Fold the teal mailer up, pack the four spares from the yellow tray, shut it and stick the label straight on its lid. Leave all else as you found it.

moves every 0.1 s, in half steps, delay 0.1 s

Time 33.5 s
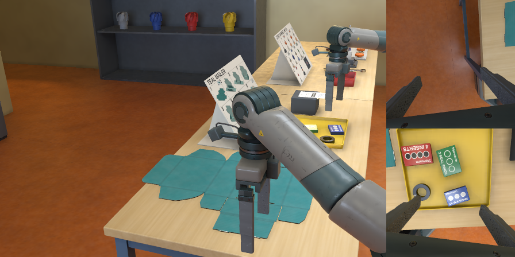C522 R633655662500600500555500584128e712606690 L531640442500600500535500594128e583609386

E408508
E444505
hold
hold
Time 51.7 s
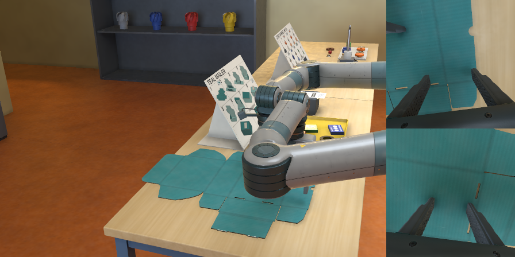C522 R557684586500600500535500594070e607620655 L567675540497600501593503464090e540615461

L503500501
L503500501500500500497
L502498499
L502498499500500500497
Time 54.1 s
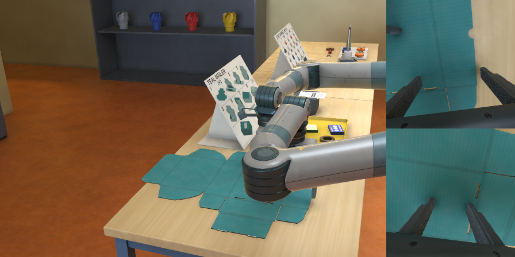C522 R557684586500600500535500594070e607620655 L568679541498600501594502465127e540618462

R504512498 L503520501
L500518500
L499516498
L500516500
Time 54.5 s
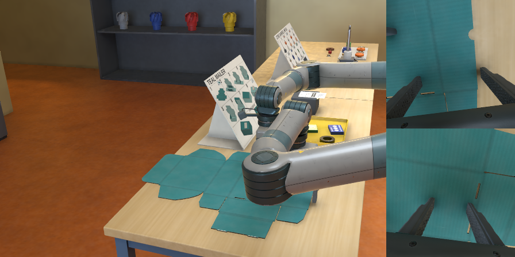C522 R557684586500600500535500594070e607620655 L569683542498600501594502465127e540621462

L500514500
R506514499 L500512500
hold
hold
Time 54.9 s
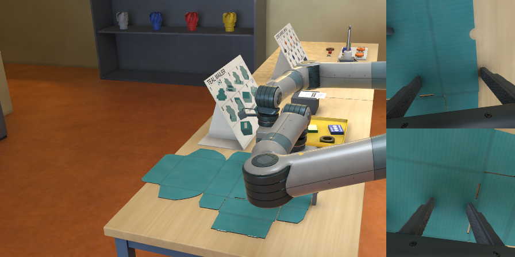C522 R557684586499600500535500594070e607620655 L569685542498600501594502465127e540622462

hold
L497506499
L494504501
L490502503
L486502503
L490496503500500504500
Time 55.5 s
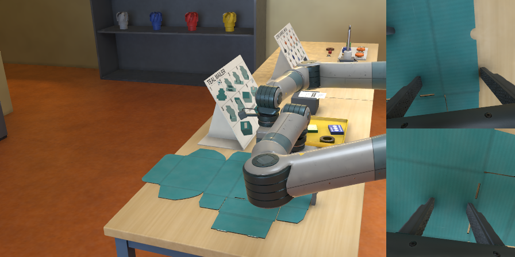C522 R557684586499600500535500594070e607620655 L568685542498600501594502465127e540622462

L495488503501500506500
L496476505504500512500
L494464506506500515500
L492454507509500520500
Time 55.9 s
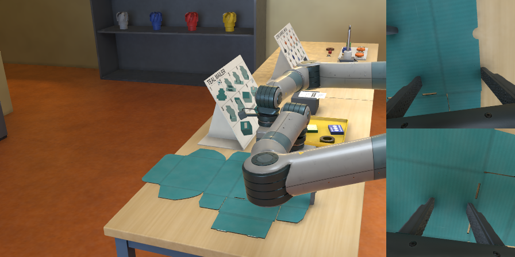C522 R557684586499600500535500594070e607620655 L567684542495600501593505465128e540621463

L489450506511500524500
L488448507512500526500
L486452508510498527500
L485456510510498522500
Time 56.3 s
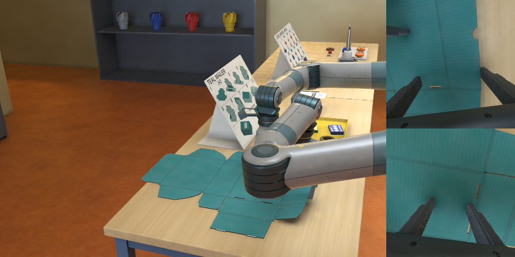C522 R557684586499600500536500593070e607620655 L566675542481598507591520465128e539615464

L486462512508498519500
L488474511507498512500
hold
hold
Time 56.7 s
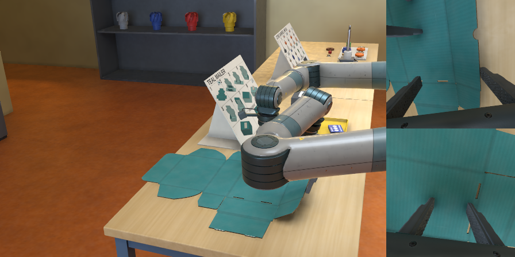C522 R557684586499600500536500593070e607620655 L564670543472596510589529465128e539612465

hold
L484486509501498502500
L471476513502498499500e500478491
L457472517499498494500
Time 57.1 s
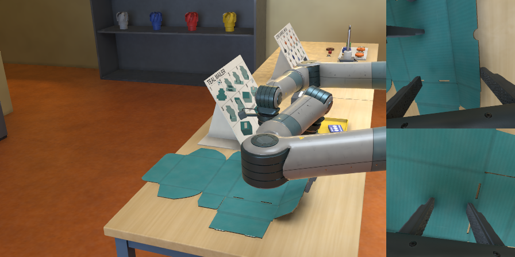C522 R557684586499600500536500593070e607621655 L563669544473596510589529465128e539610465

L453480518497498490500
L451490519494498485500
L451498519494498481500
L451506519492500477500
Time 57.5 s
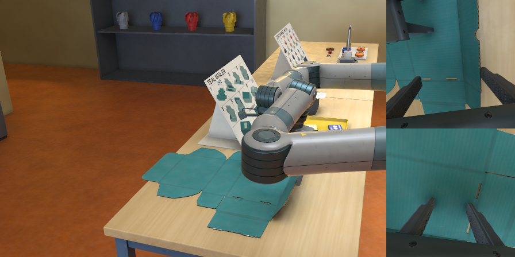C522 R557684586499600500536500593070e607621655 L556666547481598506591520465128e539608464

L451512519492500477500
L455518518492500477500
L458520516494498481500
L462518514496498488500
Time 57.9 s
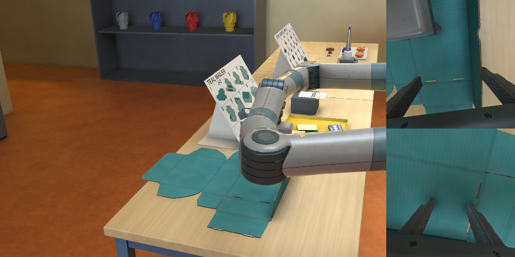C522 R557684586499600500536500593070e607621655 L549668549495600502593506464128e539610465

L464514513
L472512511
L479510507
L494502501
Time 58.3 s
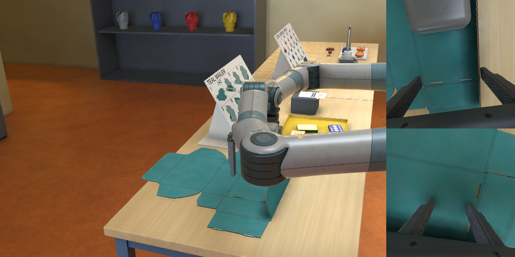C522 R557684586499600500536500593070e607621655 L542670552501600499594499465128e539612468

L507492496
L528484489
L543482483
L557488479
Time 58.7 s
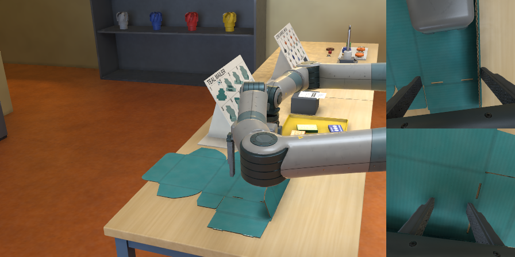C522 R557684586499600500536500593070e607621655 L544670551500600500594500465128e539611467

L561496478
L555502479
L544504485e501500493
L527504490
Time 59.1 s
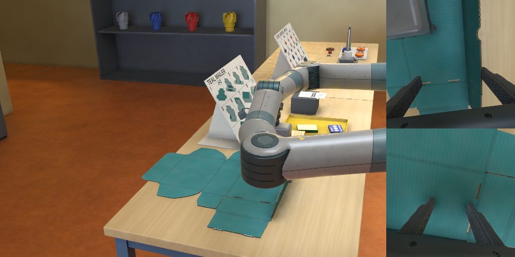C522 R557684586499600500536500593070e607621655 L554669547499600500594501465127e539611464

hold
hold
hold
hold
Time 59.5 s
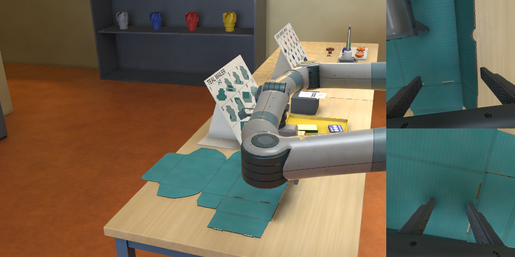C522 R557684586499600500536500593070e607621655 L556670546500600500594500465127e539611464

L480494509
L456490519
L436494525
L435502526
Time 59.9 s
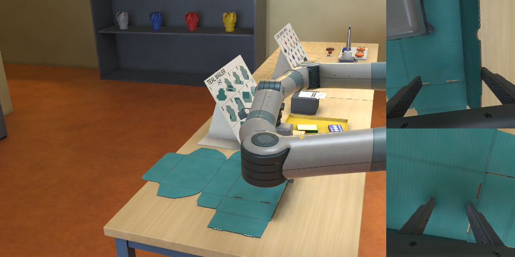C522 R557684586499600500536500593070e607621655 L551669548500600500594500465128e539611465

L437510523
L444516519
L454518516
L464520513
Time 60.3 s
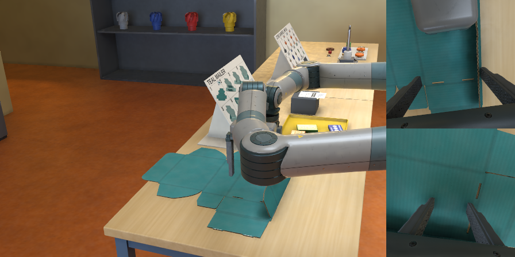C522 R557684586499600500536500593070e607621655 L541670552501600500594499465128e539611468

L473518510
L482516505
L490512503
hold
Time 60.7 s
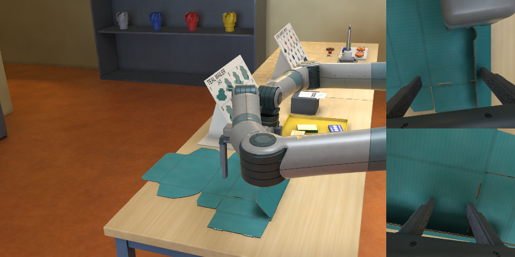C522 R557684586499600500536500593070e607621655 L537673554501600500594499465128e539613470

L502498499
L509488495
L527476490
L542468484
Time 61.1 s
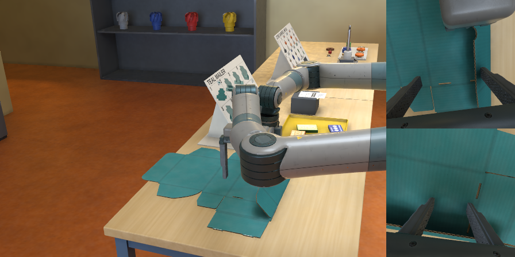C522 R557684586499600500536500593070e607621655 L538672553501600500594499465128e539613469

L555472479e500482484
L561482478
L559490479
L551496481
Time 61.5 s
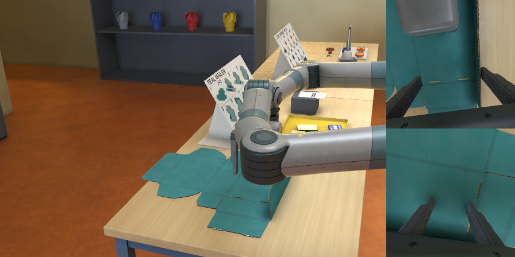C522 R557684586499600500536500593070e607620655 L548668550499600500594501465127e539610466

L534498486
hold
hold
hold
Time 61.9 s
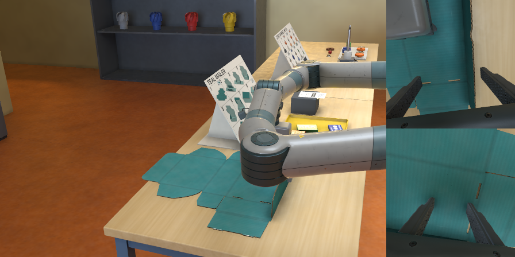C522 R557684586499600500536500593070e607620655 L552668548500600500594500465127e539610465

hold
R505510497 L501480497
R504506498 L496462493
L487446484500494500500
L477442478500488500500
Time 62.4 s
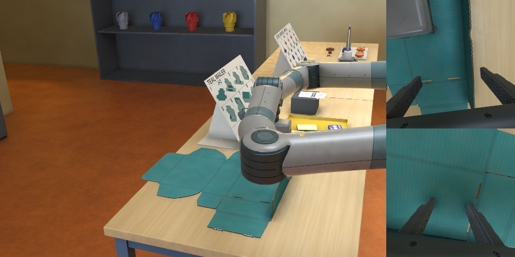C522 R557684586500600500536500593070e607620655 L551665548500600500594500465127e539609465

L466452475500478500500
L457466475500472500500
L450482475500466500500
R505506497 L446492477500462500500
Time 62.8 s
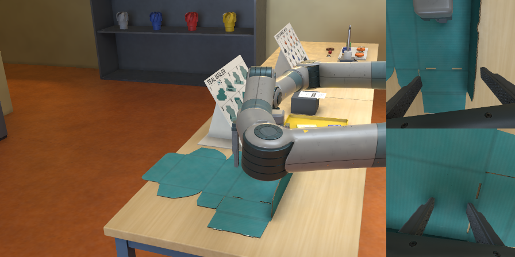C522 R557684586500600500535500593070e607620655 L544657543500600500598500480127e539604460

R507506496 L442496477500460500500
R510506493 L440498478500460500500
R512506489500498500500 L441498479498460501500
R515504485500496500500 L444496480498460501500
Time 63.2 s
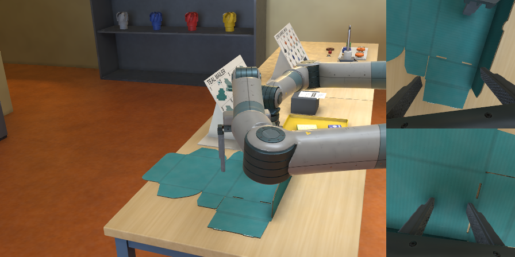C522 R558684586499600500535500594070e607620655 L533656539501600500600500504127e540604456

R516504483 L441496479499460503500
R516504480499496498500 L440496478501460502500e503494489
R515504478e492506489 L438498479501460502500
R515506478499496498500 L439498480500460500500
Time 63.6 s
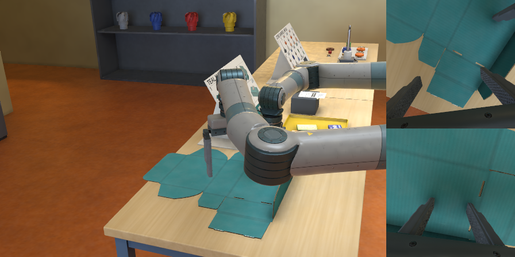C522 R560684583500600500533500594070e606621654 L523656536500600500596500528127e540603454

R515506478500496500500 L440500485500460500500
R516506483500496500500 L445508491501460502500
R517506482500496500500 L450512504501460502500
R516506483500496500500 L453516514501462502500
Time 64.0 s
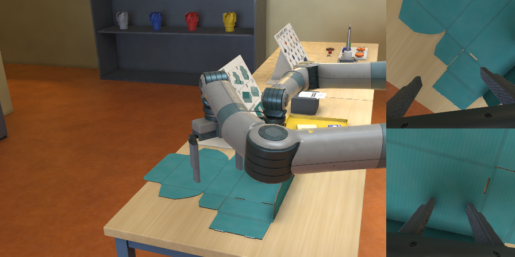C522 R562684580500600500532500595070e605620653 L514657534501600500588500548127e540602454

R515506485 L455520526500462500500
R512506489 L455524531500460500500
R508506493499498498500 L458526536501460502500
L458528536501460502500
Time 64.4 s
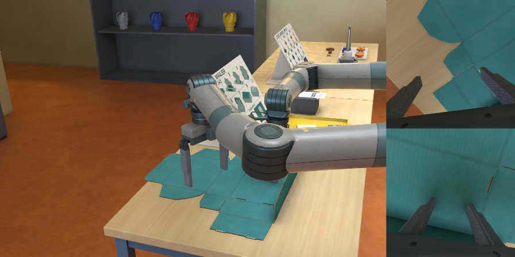C522 R564684578499600500530500595070e605621652 L505661538501600500574499568127e539604460

L458530536501460502500
L457530534503460501500
L457530534503460501500
L457528534503462501500
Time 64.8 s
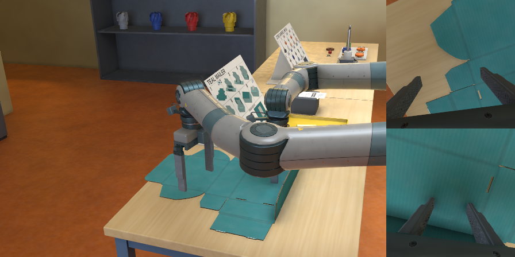C522 R564684578500600500530500595070e605621652 L497667545501600501553498585127e539607470

L460534531501466502500
L467540527500472500500
L476548520500478500500
L484552513501486502500
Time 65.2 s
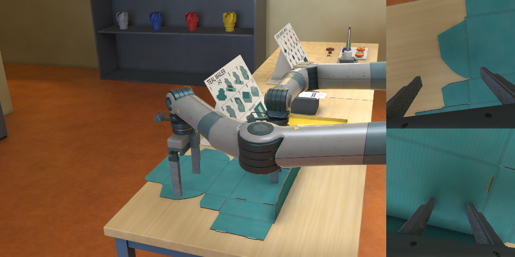C522 R564684578500600500530500595070e605621652 L490674550502600502536498593127e539611479

L494550506501492502500
L499540498
L502524499
hold
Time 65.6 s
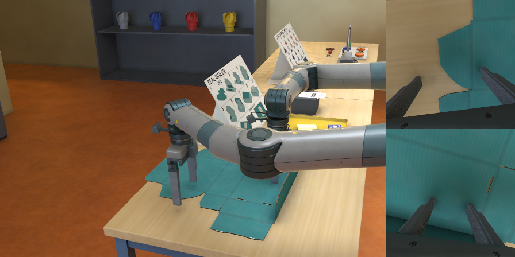C522 R564684578500600500530500595070e605621652 L489681551501600502533497594127e539615480

hold
hold
L498498508500502500500
R504506498 L492500518500504500500
R504508498 L484500534500506500500
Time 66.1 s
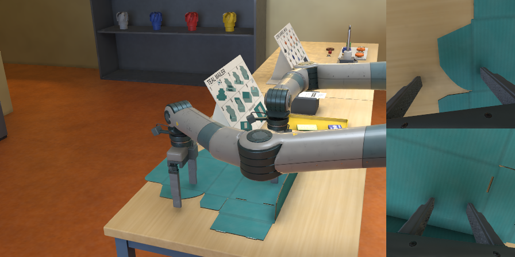C522 R564684578500600500530500595070e605621652 L489682551501600502533497594127e539615482

R504510500 L481502544501508502500
R504512500 L479500550501510502500
R504514500 L482502546499510503500
L487504534
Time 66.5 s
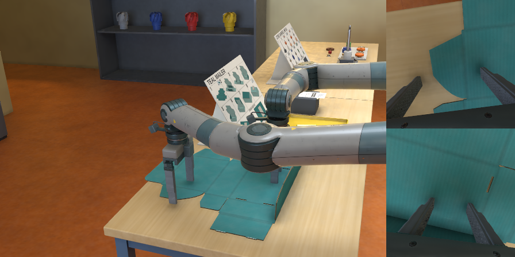C522 R564684578500600500530500595070e605621652 L485683559502600503538497592127e541615495

R504516500 L494510522
R504518498 L497510511
L501510506
L504504507500500500500
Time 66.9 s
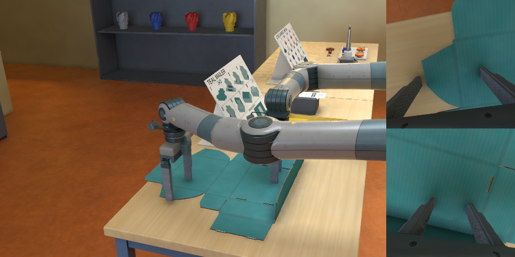C522 R564684578500600500530500595070e605621652 L484684563501600502540498592127e542615500

L508502511
L508500514
L508498514
L506494511502500499500
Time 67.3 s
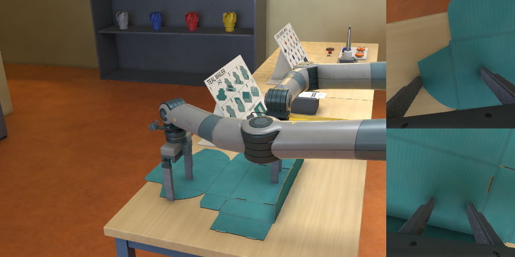C522 R564684578500600500530500595070e605621652 L485685564501600502540498592128e543615502

L506488511505500497500
L507476510512500496500
L507466510517500493500
L510458510522500490500e492486473
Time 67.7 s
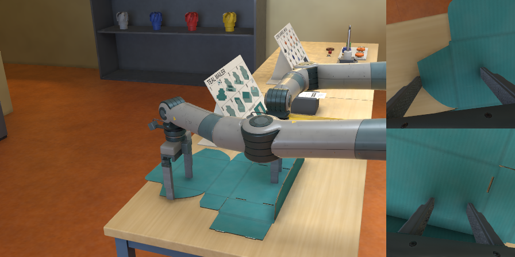C522 R564684577500600500530500595070e605621652 L485683565502600503540496592128e543615501

L509456513526500488500
L508454511529500487500
L504456507531500486500
L504458507534500486500
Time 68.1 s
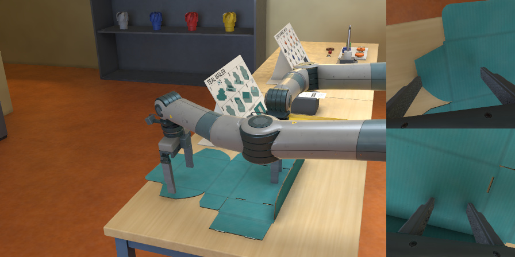C522 R564684577500600500530500595070e604621652 L486675567509598519539479590127e541613494

L504462507532500487500
L504474503522500490500
hold
L503496501
